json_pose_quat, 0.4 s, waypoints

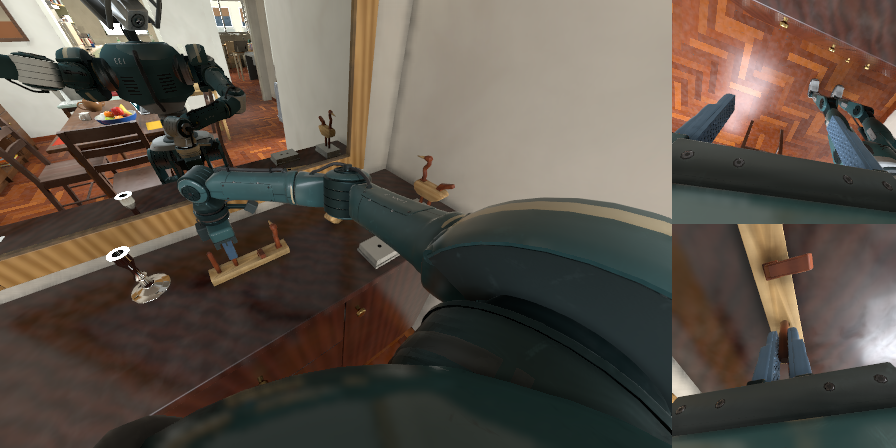R 571 -99 72, 0 1 -100, -99 13 0, 11. L 288 500 274, 0 0 -100, 0 -100 0, 110. Base. Head -41 42. Camera 93 -54 525, 56 -48 -67, -65 -76 0
{"right": {"position": [0.571, -0.099, 0.072], "rotation": [0.002, -0.659, 0.752, 0.002], "gripper": 0.011}, "left": {"position": [0.288, 0.500, 0.274], "rotation": [0.000, -1.000, 0.000, -0.001], "gripper": 0.110}, "base": [0.000, 0.000, 0.000], "head": [-0.709, 0.733]}

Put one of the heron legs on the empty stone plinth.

{"right": {"position": [0.568, -0.100, 0.108], "rotation": [0.002, -0.659, 0.752, 0.001], "gripper": 0.000}, "head": [-0.708, 0.733]}
